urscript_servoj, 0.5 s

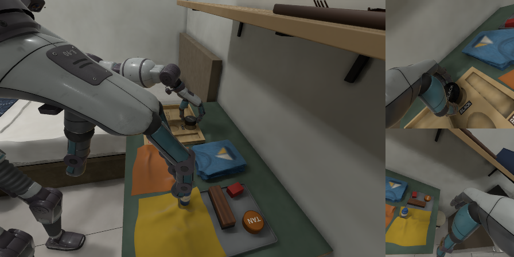R joints 86 53 -57 122 -126 92 -122, 665 -196 394, 0 0 -100, 100 0 0, 119, tips 21 -14 152, 30 130 154, 6 130 155. L joints 36 47 -18 94 36 -63 22, 731 451 71, 0 1 -100, -100 -7 0, 58, tips 21 -17 153, 34 -96 155, 9 -95 155. Torso joints 514. Base. Camera 748 -351 590, 0 81 -59, 99 6 8
servoj([1.5095, 0.9319, -0.9946, 2.1344, -2.1981, 1.5985, -2.1248]) # right
rq_move(0) # right
set_thumb([0.021, -0.014, 0.152]) # right
set_index([0.030, 0.130, 0.154]) # right
set_middle([0.006, 0.130, 0.155]) # right
servoj([0.6352, 0.8135, -0.3078, 1.6427, 0.6326, -1.1080, 0.3772]) # left
rq_move(131) # left
set_thumb([0.021, -0.017, 0.153]) # left
set_index([0.034, -0.096, 0.155]) # left
set_middle([0.009, -0.095, 0.155]) # left
set_torso([0.514])
set_base([0.000, 0.000, 0.0000])

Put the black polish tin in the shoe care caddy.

set_thumb([0.021, -0.013, 0.152]) # right
servoj([0.6266, 0.7913, -0.3197, 1.6146, 0.6096, -1.0755, 0.3746]) # left
rq_move(163) # left
set_thumb([0.023, -0.030, 0.152]) # left
set_index([0.033, -0.089, 0.154]) # left
set_middle([0.009, -0.089, 0.153]) # left
set_base([0.000, 0.000, 0.0002])
